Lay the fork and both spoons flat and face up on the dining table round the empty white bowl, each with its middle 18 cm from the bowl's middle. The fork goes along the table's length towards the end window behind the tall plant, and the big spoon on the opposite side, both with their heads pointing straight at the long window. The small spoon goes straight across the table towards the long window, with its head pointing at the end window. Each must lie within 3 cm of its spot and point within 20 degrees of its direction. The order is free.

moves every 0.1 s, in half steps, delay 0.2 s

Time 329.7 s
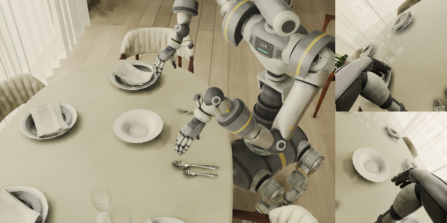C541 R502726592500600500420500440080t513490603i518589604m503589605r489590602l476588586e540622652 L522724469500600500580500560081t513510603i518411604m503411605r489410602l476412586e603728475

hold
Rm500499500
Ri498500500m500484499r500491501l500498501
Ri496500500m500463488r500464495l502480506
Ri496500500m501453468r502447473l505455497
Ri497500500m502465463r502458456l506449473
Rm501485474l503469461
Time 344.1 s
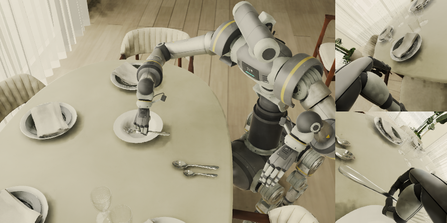C541 R478756513500600500484500401000t514528590i516545592m505538554r492535548l482535543e497714614 L588715426500600500580500560081t513510603i518411604m503410605r489410602l476412586e670718443

R442552438499498502500
R460570458
R477574478
R489568491500500500500
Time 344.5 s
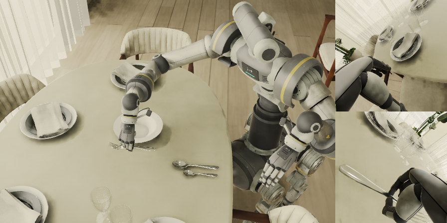C541 R464765498500600500486500401000t514528590i516545592m505538554r492535548l482535543e494719595 L588715426500600500580500560081t513510603i518411604m503410605r489410602l476412586e670718443

R498554499
R500540500
R500522500
R502510499
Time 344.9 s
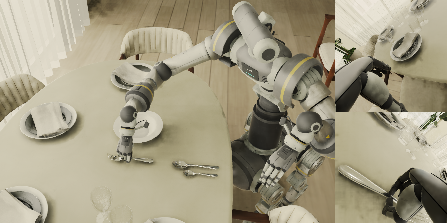C541 R462778496500600500486500401000t514528590i516545592m505538554r492535548l482535543e497725588 L588715426500600500580500560081t513510603i518411604m503410605r489410602l476412586e670718443

hold
hold
hold
hold
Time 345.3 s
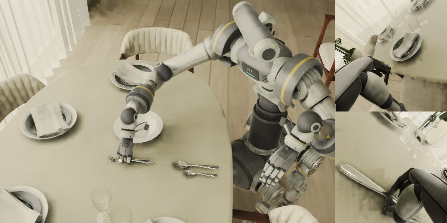C541 R462780496500600500486500401000t514528590i516545591m505538554r492535548l482535543e497726588 L588715426500600500580500560081t513510603i518411604m503410605r489410602l476412586e670718443

R500502500t501503499i500498499
Rt500501500i500499500
Rt500499500i500501500
R500502500
Rt500499500i500501500
Rt500499500i500501500
Rt500496500i500504500
R500498500t500492501i499510500m500499503r500499502l500500501
R500482500t499491501i498512500m500499506r500499504l500500503
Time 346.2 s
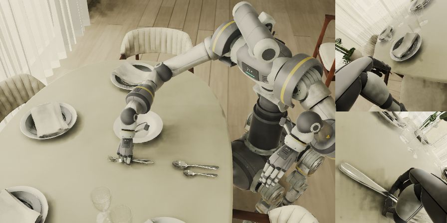C541 R462780496500600500486500401003t514527590i516547592m505538554r492535548l482535543e497726588 L588715426500600500580500560081t513510603i518411604m503410605r489410602l476412586e670718443

R498464501t499494500m500499506r500499503l500499502
R500442500t500499500m500500505l501498504
R502428501r500500502e484468511
R506414498l500499503e483462511
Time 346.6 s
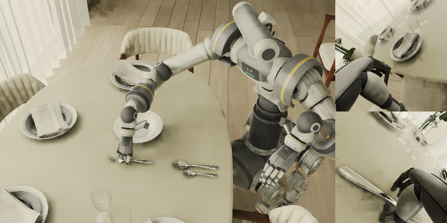C541 R462776496500600500486500401017t514518591i514558592m505536559r492534551l482534546e497725589 L588715426500600500580500560081t513510603i518411604m503410605r489410602l476412586e670718443

R511406497m500500501e484462509
R524406495r500500502e485466506
R537412491l500500501
R555438488
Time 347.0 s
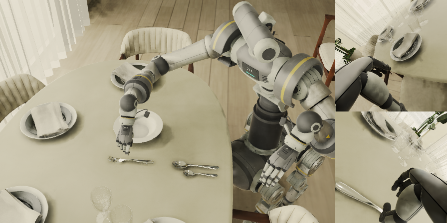C541 R463759495500600500486500401017t514518591i514559592m505536562r492534553l482533549e493718591 L588715426500600500580500560081t513510603i518411604m503410605r489410602l476412586e670718443

R568464484r500500501
R570484483
R562494484
R550500487
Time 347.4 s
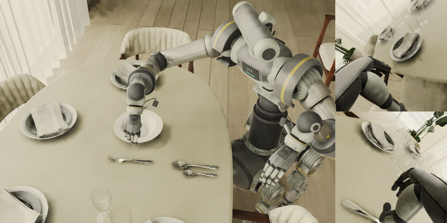C541 R474745493500600500486500401017t514519591i514559592m505536562r492534555l482533550e492714592 L588715426500600500580500560081t513510603i518411604m503410605r489410602l476412586e670718443

R537502491
R520500496
R508500498
hold
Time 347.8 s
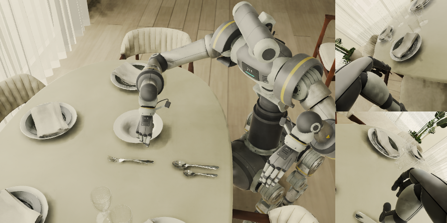C541 R485744490500600500486500401017t514519591i514559592m505536562r492534555l482533550e492715590 L588715426500600500580500560081t513510603i518411604m503410605r489410602l476412586e670718443

hold
hold
R499500498498500501500
R498498492496500501500
R497498484493502504500e497496497
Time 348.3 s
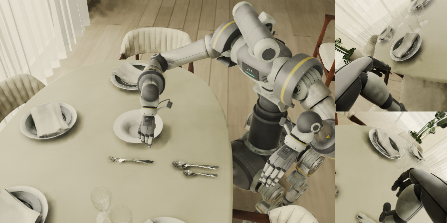C541 R486744490500600500486500401017t514519591i514559592m505536562r492534555l482533550e492716590 L588715426500600500580500560081t513510603i518411604m503410605r489410602l476412586e670718443

R496496474489502505500e496494493
R498492465483502505500e499498490
R498488457479502506500e500500487
R500486450475502507500e500500485
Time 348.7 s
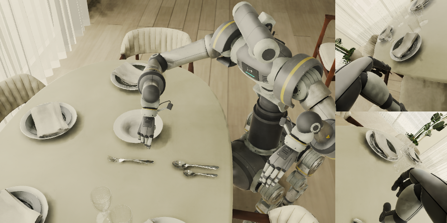C541 R486744487498600495485495401017t514519591i514559592m505536562r492534555l482533550e492715589 L588715426500600500580500560081t513510603i518411604m503410605r489410602l476412586e670718443

R502482443471500509500e499500484
R506476438466498510500e501502481
R514470435462496511500e500500479
R522466435459492510500e499500477
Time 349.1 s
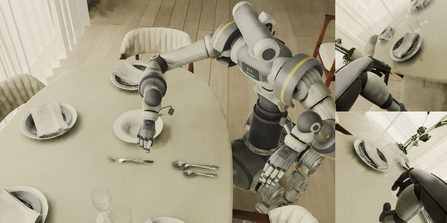C541 R485741476493597477485476404017t514519591i514560592m505536562r492534555l482533550e492715586 L588715426500600500580500560081t513510603i518411604m503410605r489410602l476412586e670718443

R529462435458486513500e501500475
R536458437458480519500e501498475
R545452443457472523500e500496473
R558454451458466527500e501496475
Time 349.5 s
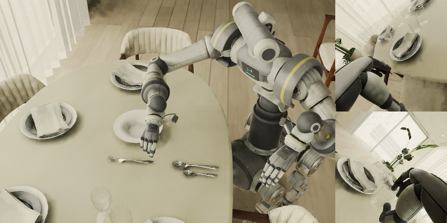C541 R489733461487586450494449414017t514519591i514560592m505536562r492534555l482533550e492715581 L588715426500600500580500560081t513510603i518411604m503410605r489410602l476412586e670718443

R570460460459460531500e501494475
R588466472462452532500
R599476483464446534500
R612486492467440537500e504492465
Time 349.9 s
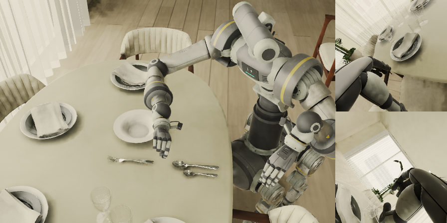C541 R502723449488563423525427436017t514519591i514560592m505536562r492534555l482533550e492713575 L588715426500600500580500560081t513510603i518411604m503410605r489410602l476412586e670718443

R625496498469434543500e507492454
R633506504471428550500e508488443
R629518514475424556500e510482436
R621538527479422556500e514480435
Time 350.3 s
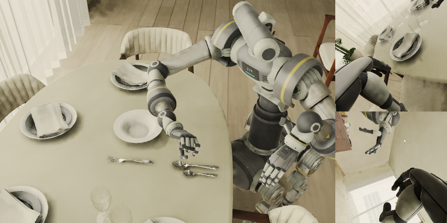C541 R526719447511542410565429475017t514519591i514560592m505536562r492534555l482533550e493711567 L588715426500600500580500560081t513510603i518411604m503410605r489410602l476412586e670718443

R604554540486422556500e518478436
R583568548492422559500e519478438
R558578554497426561500e522476439
R533580555503428560500e523476443
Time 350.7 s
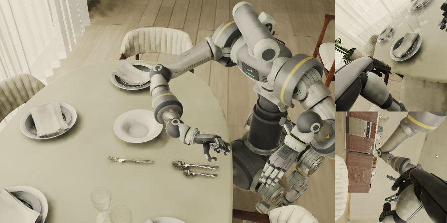C541 R553726452544539419587462530017t514519591i514560592m505536562r492534555l482533550e496708554 L588715426500600500580500560081t513510603i518411604m503410605r489410602l476412586e670718443

R510576555509432558500e524476447
R488570552513438559500e524478449
R469560545515444558500e526476455
R457548538517450556500e527478457
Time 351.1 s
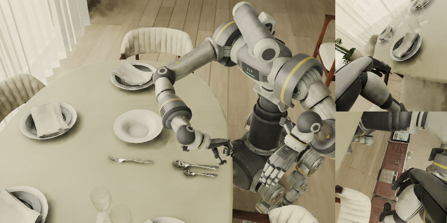C541 R561744465558563448568496573017t514519591i514560592m505536562r492534555l482533550e500703542 L588715426500600500580500560081t513510603i518411604m503410605r489410602l476412586e670718443

R451534531518456553500e526478461
R447522524517462551500e523482464
R447512518516466547500e522482468
R452504514516472541500e519486473
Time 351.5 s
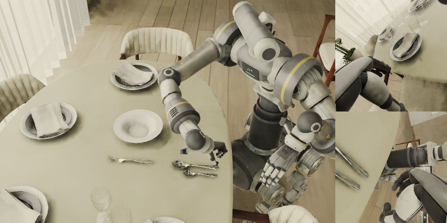C541 R552755475541588477535508593017t514519591i514560592m505536562r492534555l482533550e505699533 L588715426500600500580500560081t513510603i518411604m503410605r489410602l476412586e670718443

R457496511515478535500e518488478
R462494507511484530500e516490483
R470492503509488524500e512490486
R480494502508490519500e511494488
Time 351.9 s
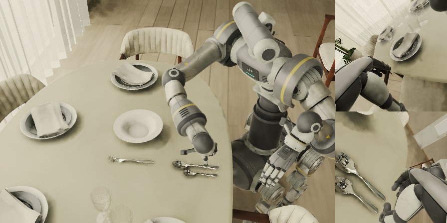C541 R541757478515599494512504599017t514519591i514560592m505536562r492534555l482533550e509696528 L588715426500600500580500560081t513510603i518411604m503410605r489410602l476412586e670718443

R488496502506494513500e506498492
R494496502
R498498501
hold
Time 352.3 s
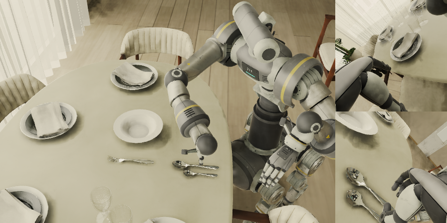C541 R535755479501600500504500600017t514519591i514560592m505536562r492534555l482533550e512694525 L588715426500600500580500560081t513510603i518411604m503410605r489410602l476412586e670718443

hold
R499514496
R498530494e508528498
R498550494e511548501
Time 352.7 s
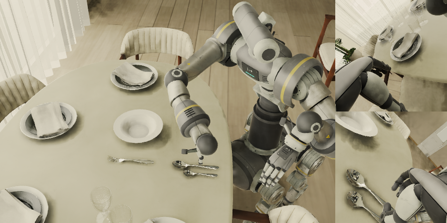C541 R535755479500600500504500600017t514519591i514560592m505536562r492534555l482533550e512694525 L588715426500600500580500560081t513510603i518411604m503410605r489410602l476412586e670718443

R498562499500502500500e513548500
R498566501e515546502
R500564500e518550503
R502558499e518544503
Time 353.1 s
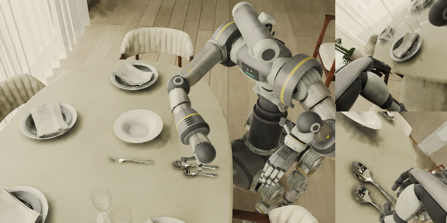C541 R534766478500600500505500600017t514519591i514560592m505536562r492534555l482533550e514702525 L588715426500600500580500560081t513510603i518411604m503410605r489410602l476412586e670718443

R500548500
R500534500
R500526500
R500514500
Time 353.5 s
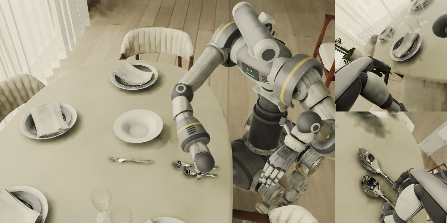C541 R534778478500600501505499600017t514519591i514560592m505536562r492534555l482533550e518711525 L588715426500600500580500560081t513510603i518411604m503410605r489410602l476412586e670718443

hold
hold
R501498504t500502500i500498500
R502498506t501505500i501495500
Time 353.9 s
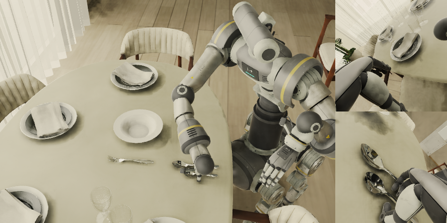C541 R535780478500600500505500600017t514519591i514559592m505536562r492534555l482533550e519713525 L588715426500600500580500560081t513510603i518411604m503410605r489410602l476412586e670718443

Ri501495500
Rt500504500i500495500
Ri500495500
Ri501495500
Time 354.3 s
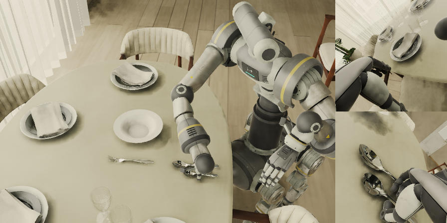C541 R535780479500600500505500600010t515523591i515555592m505536562r492534555l482533550e518712525 L588715426500600500580500560081t513510603i518411604m503410605r489410602l476412586e670718443

Rt500502500i501495500
Rt500503500i501495500
Rt500504500i500495500
Rt500504499i500495499
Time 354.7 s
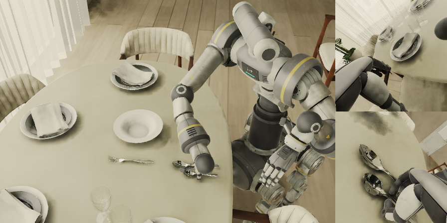C541 R535780479500600500505500600005t514525591i516549592m505536562r492534555l482533550e518712525 L588715426500600500580500560081t513510603i518411604m503410605r489410602l476412586e670718443

Rt500504499i500495499
Rt500500499i500498499
Rt501501498i501497498m500500498r500500498l501500498
Rt501502498m500500497
Rt501504498i501496498r500500497
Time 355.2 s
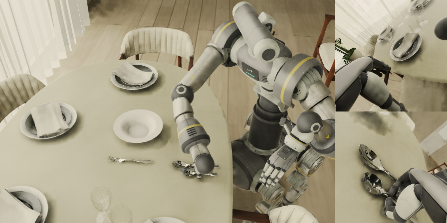C541 R535780479500600500505500600000t514528591i516545592m505536562r492534555l482533550e518712525 L588715426500600500580500560081t513510603i518411604m503410605r489410602l476412586e670718443

Rt500504499m500500497l500500498
Ri500497499r500500498
Rm500500498r499500498
Rm500501498l500501499
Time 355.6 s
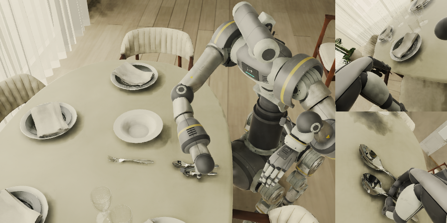C541 R535780479500600500505500600000t515528590i516544591m505536559r492534552l482533548e518712525 L588715426500600500580500560081t513510603i518411604m503410605r489410602l476412586e670718443

Ri501496498r500501498l500501499
R502498499l500501499
R502492499t501504499m500500499r500501499l500501499
R500480500
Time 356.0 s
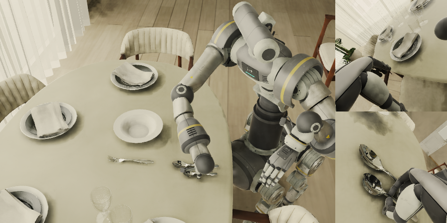C541 R535780479500600500505500600000t514528590i516544592m505537556r492534550l482533546e518712525 L588715426500600500580500560081t513510603i518411604m503410605r489410602l476412586e670718443

R498462501r500501499l500500499
R498446501t500505498i500496498
R500442500m500500499
R500446500
